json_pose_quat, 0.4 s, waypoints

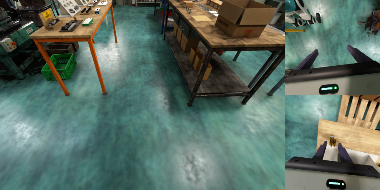R 104 -769 135, 0 0 -100, -100 -3 0, 49. L 376 462 346, 0 0 -100, 0 100 0, 128. Base. Head -3 45. Camera 151 -4 504, 71 -4 -71, -5 -100 0
{"right": {"position": [0.104, -0.769, 0.135], "rotation": [0.001, -0.716, 0.698, -0.001], "gripper": 0.049}, "left": {"position": [0.376, 0.462, 0.346], "rotation": [0.001, 0.000, 1.000, -0.001], "gripper": 0.128}, "base": [0.000, 0.000, 0.000], "head": [-0.053, 0.786]}

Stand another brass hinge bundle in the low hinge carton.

{"right": {"position": [0.104, -0.768, 0.096], "rotation": [0.000, -0.717, 0.697, -0.002], "gripper": 0.046}, "left": {"position": [0.375, 0.463, 0.346]}, "base": [-0.001, 0.000, 0.000], "head": [-0.050, 0.786]}
